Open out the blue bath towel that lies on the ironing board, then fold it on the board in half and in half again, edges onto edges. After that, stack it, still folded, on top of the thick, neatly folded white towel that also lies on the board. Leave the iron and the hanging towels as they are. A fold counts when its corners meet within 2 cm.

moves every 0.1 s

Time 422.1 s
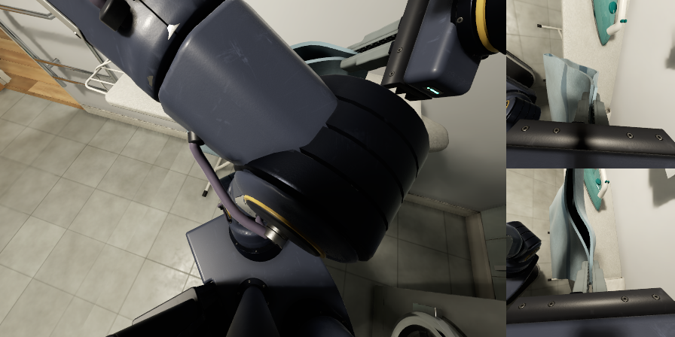C563 R533545312468574559526447580005e557527202 L466546334519584551526446580005e512530263

R507504520502500499500 L507504520502500499500
R508504525503500499500e498501519 L508505525503500499500
R509505527 L509505527
R508505527 L508505527
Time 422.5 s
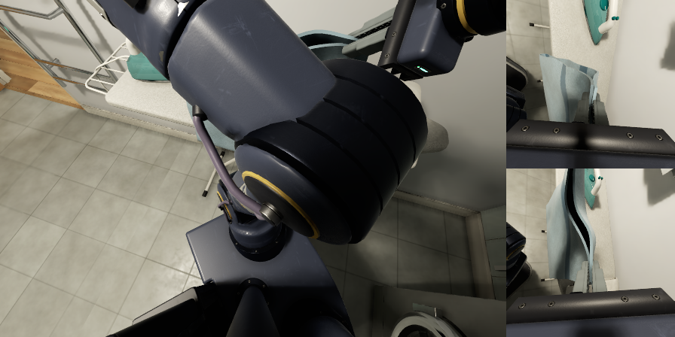C563 R537547322469573561525444579005e557527210 L469548344520583552526444579005e512530266

R509506527 L509506527e500497513
R509507525 L509507525e500498513
R509509525 L508509525e499498511
R508511525 L508510525
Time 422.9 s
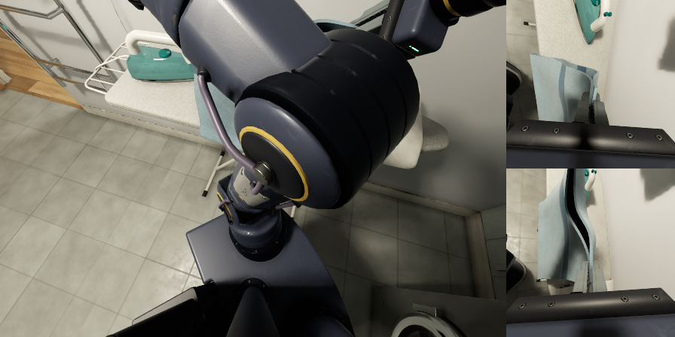C564 R541550334469573561525444579005e558530222 L473551356520583552526444579005e512528271

R507513524 L508512523
R507515522501501500500 L508514522
R507517520502501500500 L507517520502500499500
R507519519503500499500 L506520519503500499500
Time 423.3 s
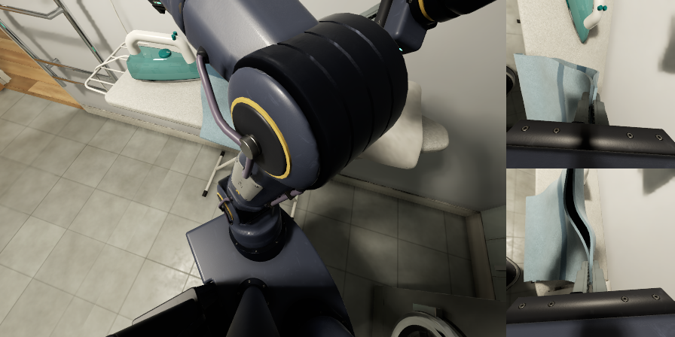C564 R544556344469572562526443578005e559534230 L476558366520582553526443578005e511528274

R506521518503500499500 L506521518504500499500
R506522518504500499500 L506521518504500499500
R506522518504500499500 L505521517503500499500
R505521516504500499500 L506521516503500499500e499499506
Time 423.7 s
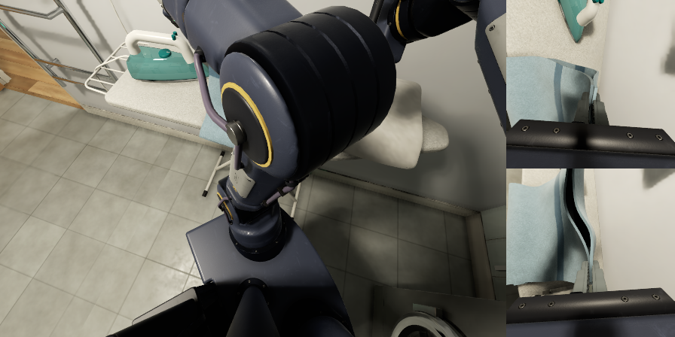C564 R546565352470569566524439575005e561536235 L479567374522580557525440576005e509527275

R505522516504500499500 L506521517504500499500
R506521516505500498500 L505521517505499498500
R506522517505500498500 L505522517506500498500
R505522517505500498500 L505522516506500498500
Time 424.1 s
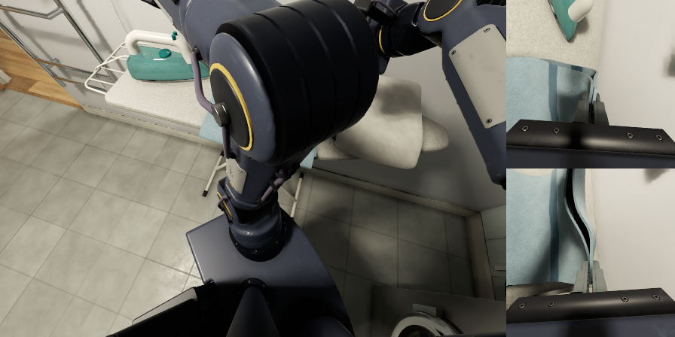C564 R549574359471566569523435572005e563539240 L481575381523576561524435572005e507527278

R505522517505500499500 L505522516506500498500
R506521516506501499500 L505521516505500499500
R506522516506501498500 L506521516506500499500
R505522516506500498500 L506521516507499498500
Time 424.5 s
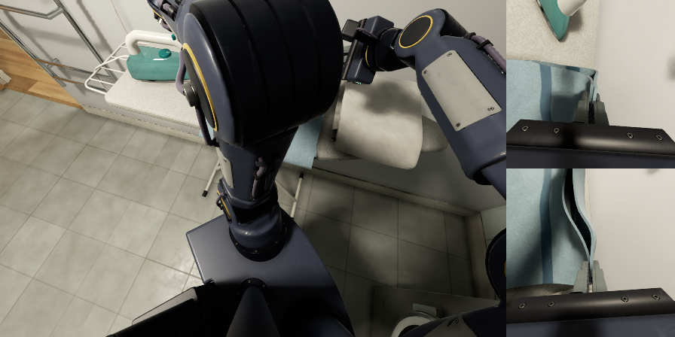C564 R552585368473561575522428566005e565543245 L484586390525569568522428566005e502526281

R505520514507500498500 L505520514507499497500
R504517512508500498500 L504517512507500497500
R503513509507500498500 L502513509506500498500
R502510506504500498500 L501510506505500499500
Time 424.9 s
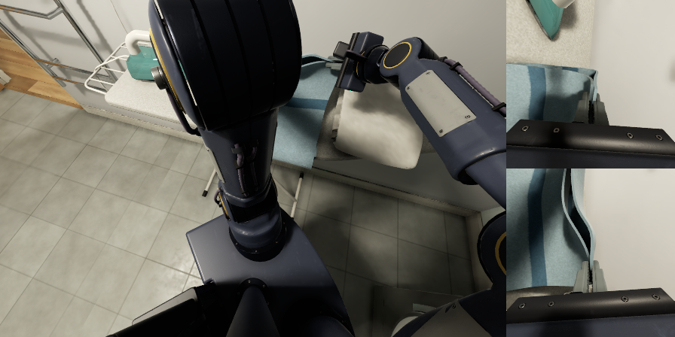C564 R553591373475554580519422559005e569547248 L486593395527563573519422560005e496526284

R501505502 L501506502
hold
R500500498501500500500
hold
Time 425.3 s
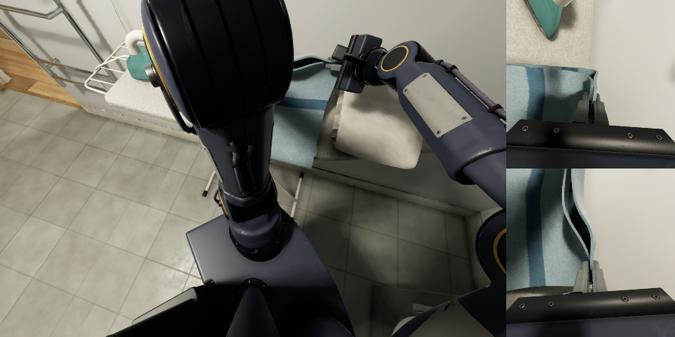C564 R554592373475554580519421559005e569548249 L486594396527562574519421558005e495526285

hold
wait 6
R498502493503500499500 L498501493503500499500e504500497
R496504486504500499500 L495503485504500498500e504500491
R493506477506500498500 L493504477506500498500
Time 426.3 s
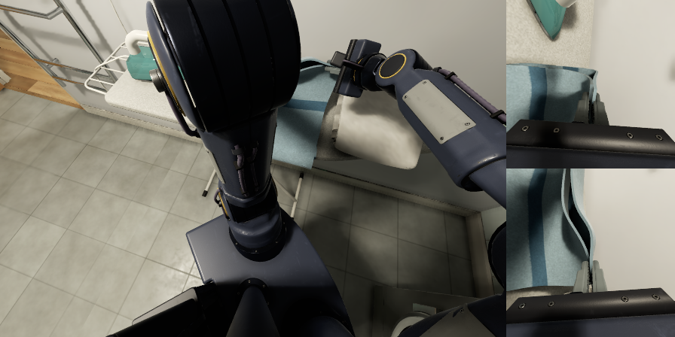C564 R553593372475552581519420557005e571546246 L485594394527560575519420557005e496526283

R491507472507500498500 L492505472507500498500
R491508470507500498500 L491506469507500498500
R491509470507500498500 L491506470507500497500
R490510471507500497500 L491508471508500497500
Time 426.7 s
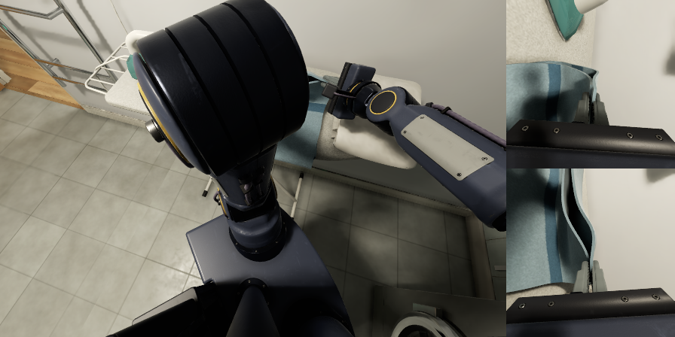C564 R549596359477544587516414548005e576542236 L481597381529550581516414548005e496526275

R490510470508500497500 L491510470508500498500
R491511470508500498500 L491511470507500498500
R492512472507499498500e519505488 L492512472507500498500e501500499
R491513472507499498500e518506491 L491513473507500497500
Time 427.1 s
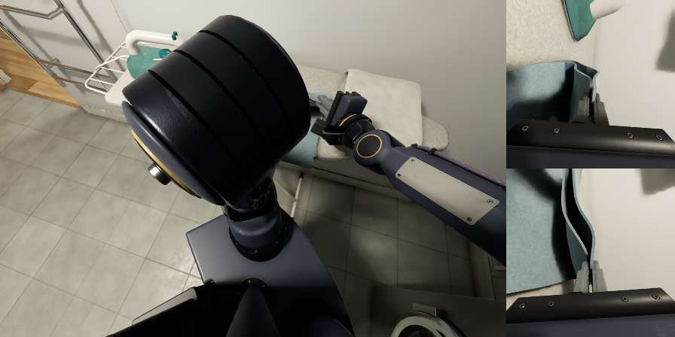C564 R545601347478535591513409538005e583543230 L478601369531540586513408538005e496527271

R491515472508500498500e515506493 L491515473507500497500
R491517474507500497500e513507498 L492517474507500498500
R492519476507500497500e512509502 L492520476507500498500
R494518482506500498500 L494519482505501498500
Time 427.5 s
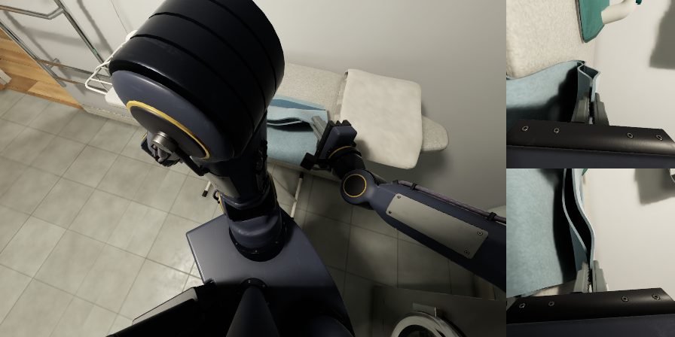C563 R542608336480527594509405529005e589546229 L474608358532529590509404528005e491526281

R495517486505500499500 L496518486504501498500
R496516488504500499500 L496516488504500498500
R497514490504500499500 L498514491503501499500
R498512493503500499500 L499511493503501500500e491535600
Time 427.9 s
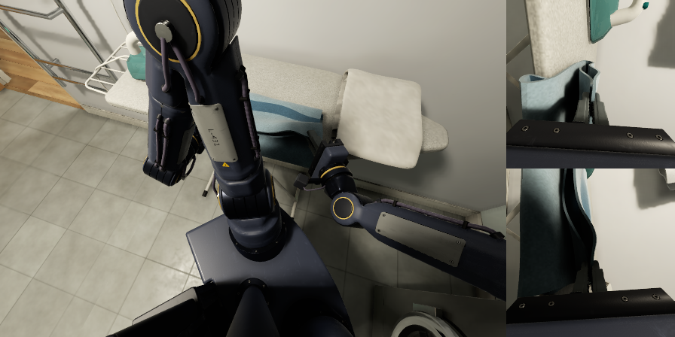C564 R540614331480521596507403523005e592550233 L473614353533525591508403523005e485531313

R499510494503500499500 L498510494504500499500
R498509493503500499500 L497510493e477530542
R498509493503500499500 L498510494503500498500e475517514
R498510493503500499500 L498510493504500498500e471510502
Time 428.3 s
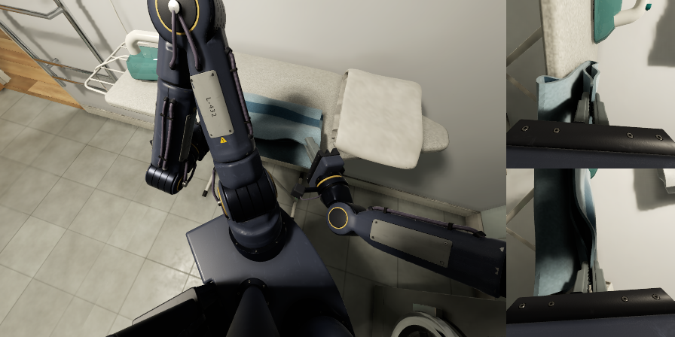C564 R539618328480518596506402519005e593553236 L472618350533521592507402519005e476544335

R498510495504500499500 L498510494504500498500e471509498
R499506497 L499506496e484504496
R500503498 L500503498
hold
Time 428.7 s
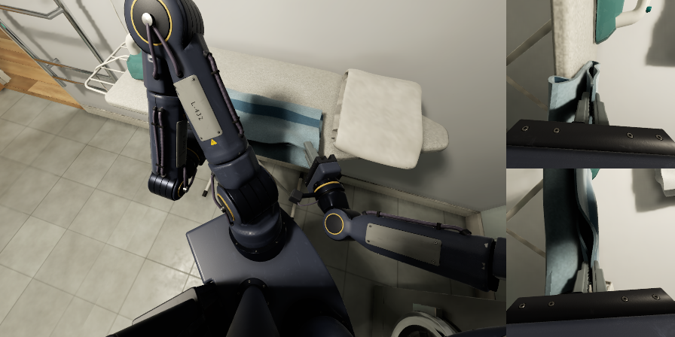C564 R539621327480515597505401516005e595557239 L471621349533517593505401516005e468547335

hold
hold
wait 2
R500500499500500500511 L500500499500500500511
hold
